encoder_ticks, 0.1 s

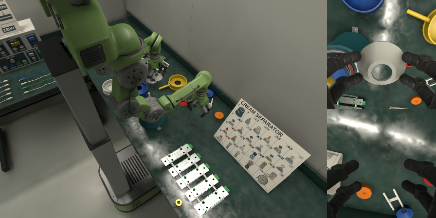R joints 3 -16 47 74 130 134 22, 457 -215 943, 0 0 -100, -26 96 0, 64, tips 19 -40 141, 18 40 141, -18 39 141, -18 -40 141. L joints -19 -44 79 78 118 150 -33, 367 97 1033, 0 0 -100, 99 15 0, 56, tips 19 36 137, 18 -36 137, -18 -36 136, -18 36 137. Torso joints 848. Base. Camera -136 -773 1919, 34 54 -77, 83 -55 -2
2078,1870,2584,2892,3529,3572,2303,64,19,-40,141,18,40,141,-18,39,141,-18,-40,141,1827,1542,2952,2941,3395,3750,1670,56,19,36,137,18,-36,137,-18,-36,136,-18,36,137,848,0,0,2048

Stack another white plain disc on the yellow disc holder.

2078,1870,2584,2892,3529,3572,2303,64,19,-40,141,18,40,141,-18,39,141,-18,-40,141,1765,1514,2968,2961,3375,3773,1690,41,19,31,136,18,-28,135,-18,-28,135,-18,27,135,847,0,0,2048
